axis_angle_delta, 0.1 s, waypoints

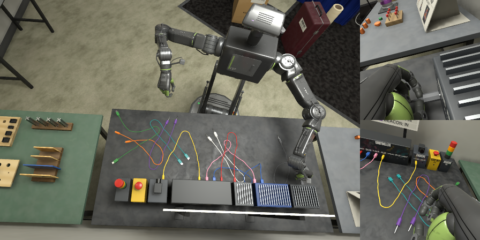R 360 -347 231, 4 38 -93, 100 -7 1, 4, tips 17 33 106, 18 61 108, 6 44 74, -10 40 66, -21 39 59. L 574 523 40, 35 15 -93, 44 -90 1, 0, tips 16 -39 106, 20 -54 109, 7 -45 63, -10 -43 56, -22 -42 51. Base. Camera 949 -183 1258, -40 -7 -92, -29 96 6

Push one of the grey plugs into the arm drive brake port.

right position: 0.1 0.0 0.0; rotation: -0.03 -0.95 0.31 0.3; thumb: 0.0 0.0 0.0; index: 0.0 0.0 0.0; middle: 0.0 0.0 0.0; ring: 0.0 0.0 0.0; little: 0.0 0.0 0.0
left position: 0.9 -0.1 0.2; rotation: 0.39 0.15 -0.91 0.5; thumb: 0.2 -0.7 -0.3; index: 0.0 0.8 -0.4; middle: 0.0 0.0 0.0; ring: 0.0 -0.1 0.0; little: 0.0 0.0 0.0
base: 0.0 0.0 0.1
